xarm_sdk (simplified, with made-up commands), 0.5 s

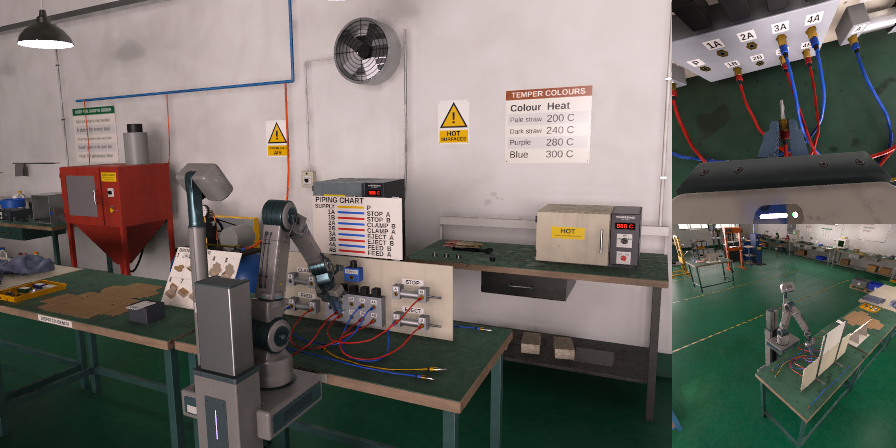R 508 1 952, 45 -7 -89, -16 -99 0, 14. Base. Camera -1316 -1062 1625, 85 50 -16, 50 -87 -3
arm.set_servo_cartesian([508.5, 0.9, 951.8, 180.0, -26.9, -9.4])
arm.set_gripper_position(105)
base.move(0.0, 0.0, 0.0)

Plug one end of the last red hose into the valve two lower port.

arm.set_servo_cartesian([584.3, 18.4, 893.3, 180.0, -29.8, -2.0])
arm.set_gripper_position(0)
base.move(0.1, 0.0, 0.0)
